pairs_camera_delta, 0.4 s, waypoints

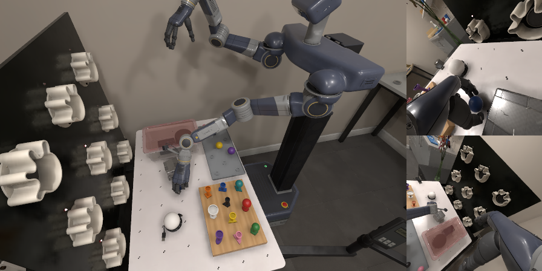R -91 -409 857, 3 71 70, -75 48 -45, 96, tips 15 -12 123, 21 106 124, 4 106 125, -13 107 122, -28 104 102. L -116 250 971, 3 71 70, 26 -69 68, 41, tips 15 -18 125, 24 -74 125, 7 -74 125, -10 -41 66, -22 -39 60. Base. Camera 881, -3 -71 -70

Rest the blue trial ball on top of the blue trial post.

R: thumb thumb_x=+0 thumb_y=+0 thumb_z=+0 | L: position x=+0 y=+0 z=+0 rotation rx=+0.1 ry=+0.0 rz=+0.0 grip=-10 thumb thumb_x=+0 thumb_y=-5 thumb_z=+0 index index_x=-1 index_y=+5 index_z=+0 middle middle_x=+0 middle_y=+5 middle_z=+0 little little_x=+0 little_y=+0 little_z=-1 | base forward=+0 left=+0 turn_left=+0.0
